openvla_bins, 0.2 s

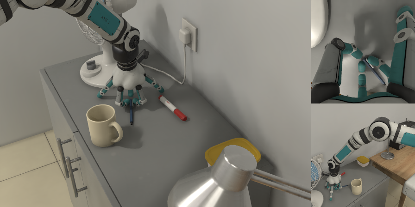R -77 -11 1412, 4 69 72, 9 71 -69, 18, tips 0 -16 129, 99 -32 141, 13 13 131, -13 12 131, -99 -32 140. Camera 846, -5 -80 -60

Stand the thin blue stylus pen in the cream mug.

128 127 127 128 128 128 6 128 128 128 125 129 130 128 128 128 128 128 128 128 128 128
